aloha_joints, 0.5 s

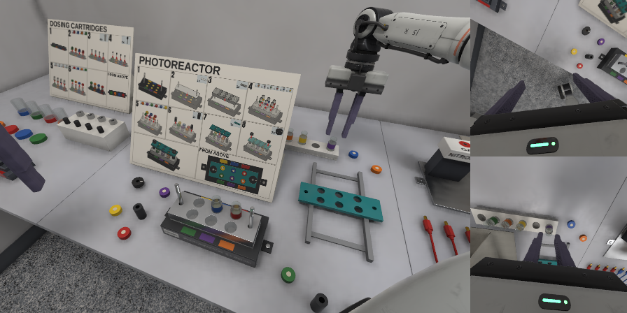R joints 111 58 -121 55 -66 96 39, 479 -507 85, -15 15 -98, -71 -71 0, 31. L joints 109 41 -91 87 -76 101 -141, 495 225 186, 0 0 -100, -15 -99 0, 128. Torso joints 254. Base. Head -25 43. Camera 145 -35 449, 67 -31 -68, -42 -91 0
[1.906, 0.715, -1.596, 1.527, -1.322, 1.771, -2.461, 1.00, 1.939, 1.005, -2.115, 0.959, -1.146, 1.668, 0.678, 0.24, 0.254, 0.000, 0.000, 0.000, -0.435, 0.743]

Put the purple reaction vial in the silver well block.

[1.905, 0.714, -1.596, 1.525, -1.322, 1.772, -2.461, 1.00, 1.906, 1.012, -2.115, 0.972, -1.149, 1.629, 0.680, 0.24, 0.254, 0.000, 0.000, 0.000, -0.435, 0.743]
